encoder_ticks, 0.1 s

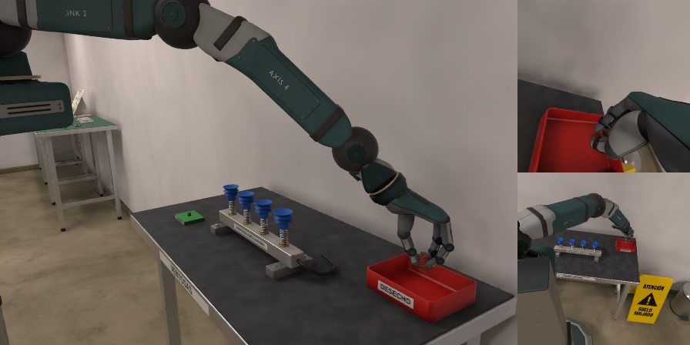R joints 54 86 49 6 0, 506 -592 72, 2 -4 -100, 59 -81 4, 7, tips 16 35 124, 22 58 126, 4 57 125. Torso joints 867. Base. Camera -183 -871 415, 69 68 -24, 69 -72 -4
2664,3022,2609,2113,2045,7,16,35,124,22,58,126,4,57,125,867,0,0,2048

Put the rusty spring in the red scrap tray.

2664,3085,2528,2157,2047,0,17,47,120,21,50,123,5,52,123,867,0,0,2048
